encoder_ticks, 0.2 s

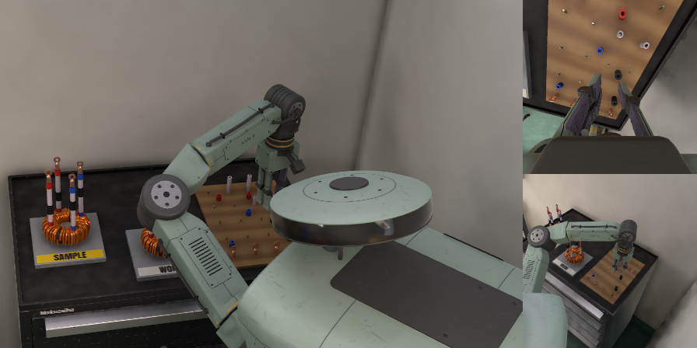R joints 5 115 74 92 -116 -104 -83, 500 -403 80, 0 1 -100, -34 -94 -1, 28. Torso joints 618. Base. Camera -288 1022 1244, 41 -72 -56, -83 -56 10
2101,3351,2894,3091,729,865,1107,28,618,0,0,2048

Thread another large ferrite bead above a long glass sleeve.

2125,3343,2907,3080,744,876,1101,28,618,0,0,2048
